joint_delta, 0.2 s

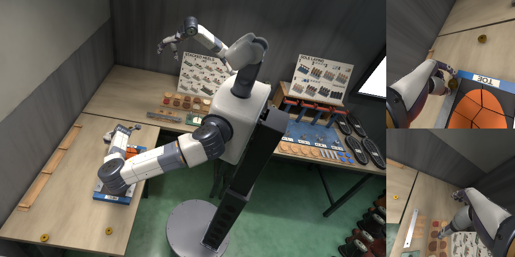R joints 72 62 -43 112 -112 94 -141, 538 -317 432, 0 0 -100, 100 0 0, 96, tips 15 -12 123, 21 106 124, 4 106 125, -13 107 122, -28 104 102. L joints 58 37 -88 92 34 -46 52, 577 113 51, 0 0 -100, -93 37 0, 8, tips -4 -30 125, 32 -62 125, 7 -45 70, -10 -42 63, -22 -41 56. Torso joints 814. Camera -39 786 1066, 22 -70 -68, -89 -43 16

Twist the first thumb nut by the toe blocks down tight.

L500500500501500500500510t511507500i490492500m500500499r500500500l501500499
